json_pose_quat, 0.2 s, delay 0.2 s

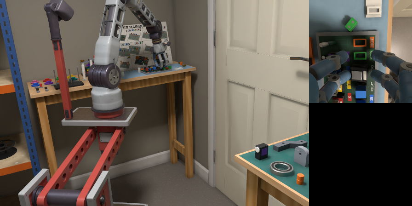R 813 -214 888, 14 -11 -98, -82 -57 -5, 35, tips 18 -26 147, 18 25 147, -18 25 146, -18 -25 146. Base. Camera -1072 -509 1272, 93 18 -32, 17 -98 -6
{"arm": {"position": [0.813, -0.214, 0.888], "rotation": [0.017, 0.883, -0.462, 0.086], "gripper": 0.035, "thumb": [0.018, -0.026, 0.147], "index": [0.018, 0.025, 0.147], "middle": [-0.018, 0.025, 0.146], "ring": [-0.018, -0.025, 0.146]}, "base": [0.000, 0.000, 0.000]}

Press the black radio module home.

{"arm": {"position": [0.813, -0.214, 0.890], "gripper": 0.038, "thumb": [0.018, -0.027, 0.146], "index": [0.018, 0.027, 0.146], "middle": [-0.018, 0.026, 0.146], "ring": [-0.018, -0.026, 0.146]}}
